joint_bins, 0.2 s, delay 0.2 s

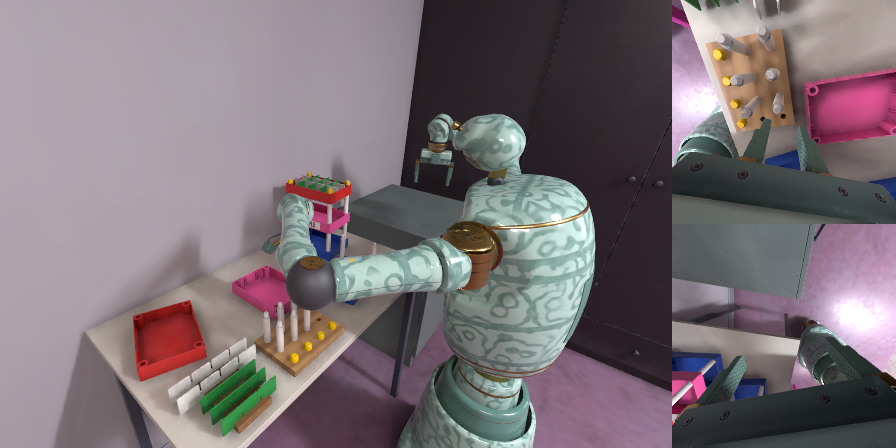R joints 145 77 -105 116 -124 140 -123, 398 -384 302, 0 1 -100, -94 -34 0, 110. L joints 100 58 -85 106 -128 114 76, 502 298 149, 0 0 -100, 91 -41 0, 36. Torso joints 230. Base. Camera -13 863 679, 52 -75 -42, -81 -58 4

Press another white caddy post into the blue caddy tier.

128 128 128 128 128 128 128 255 127 128 128 127 128 127 128 83 128 128 128 128
